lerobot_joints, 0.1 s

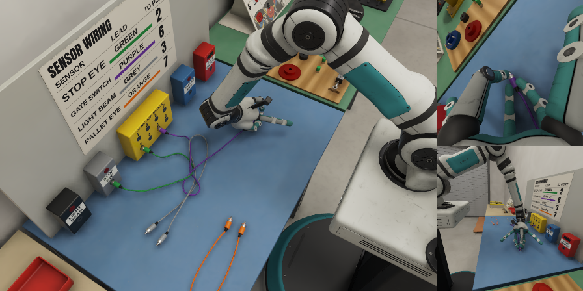R joints -8 48 107 127 -62 155, 499 -120 25, -20 -74 -64, 17 62 -77, 20, tips 0 -16 147, 113 -36 129, 12 14 148, -12 14 148, -113 -37 129. Torso joints 688. Base. Camera 207 618 958, 30 -49 -82, -86 -51 -1
{"j1.pos": -7.5, "j2.pos": 48.4, "j3.pos": 107.1, "j4.pos": 127.4, "j5.pos": -62.4, "j6.pos": 154.6, "grip.pos": 13, "thumb_x.pos": 0.0, "thumb_y.pos": -16.1, "thumb_z.pos": 146.5, "index_x.pos": 112.6, "index_y.pos": -36.5, "index_z.pos": 129.2, "middle_x.pos": 12.5, "middle_y.pos": 14.3, "middle_z.pos": 148.0, "ring_x.pos": -12.3, "ring_y.pos": 14.2, "ring_z.pos": 148.1, "little_x.pos": -113.0, "little_y.pos": -36.7, "little_z.pos": 128.7, "t1.pos": 687.6, "forward.pos": 0.0, "left.pos": 0.0, "turn_left.pos": 0.0}

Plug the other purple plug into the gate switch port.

{"j1.pos": -7.5, "j2.pos": 48.4, "j3.pos": 107.1, "j4.pos": 127.4, "j5.pos": -62.4, "j6.pos": 154.7, "grip.pos": 10, "thumb_x.pos": 0.0, "thumb_y.pos": -16.3, "thumb_z.pos": 146.8, "index_x.pos": 112.6, "index_y.pos": -36.8, "index_z.pos": 128.9, "middle_x.pos": 5.0, "middle_y.pos": 15.3, "middle_z.pos": 146.0, "ring_x.pos": -4.4, "ring_y.pos": 15.2, "ring_z.pos": 146.1, "little_x.pos": -112.3, "little_y.pos": -36.4, "little_z.pos": 129.0, "t1.pos": 687.5, "forward.pos": -0.1, "left.pos": 0.0, "turn_left.pos": 0.0}
